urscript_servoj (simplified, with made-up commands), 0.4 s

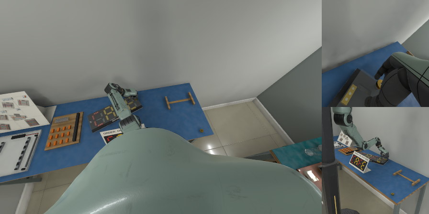R joints -18 37 54 -37 -90 90, 725 79 49, 1 0 -100, 31 -95 0, 34, tips 19 20 149, 19 93 150, 8 52 89, -13 48 79. Torso joints 698. Base. Camera 95 -18 863, 50 -14 -86, -26 -96 0
servoj([-0.3122, 0.6434, 0.9440, -0.6454, -1.5737, 1.5701])
rq_move(181)
set_thumb([0.019, 0.020, 0.149])
set_index([0.019, 0.093, 0.150])
set_middle([0.008, 0.052, 0.089])
set_ring([-0.013, 0.048, 0.079])
set_torso([0.698])
set_base([0.000, 0.000, 0.0000])

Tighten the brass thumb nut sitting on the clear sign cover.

servoj([-0.2990, 0.5736, 1.0683, -0.6346, -1.5211, 1.4080])
rq_move(180)
set_middle([0.008, 0.053, 0.090])
